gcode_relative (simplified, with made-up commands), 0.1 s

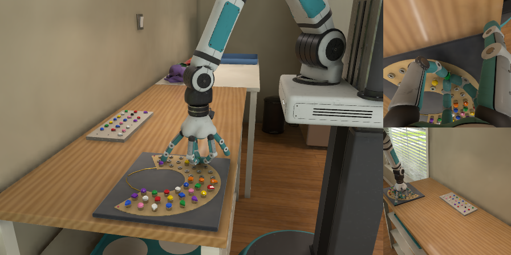R 406 228 23, 0 0 -100, -38 92 0, 10, tips 0 -13 132, 99 -32 140, 8 10 132, -8 11 133, -99 -32 140. Base. Camera 257 1076 444, 18 -92 -34, -98 -19 -1

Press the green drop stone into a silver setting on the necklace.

G91 G1 X0.2 Y-0.1 Z3.8 A0.0 B0.0 C0.0 S6.3
M100 (index) 1.3 -0.2 -1.0
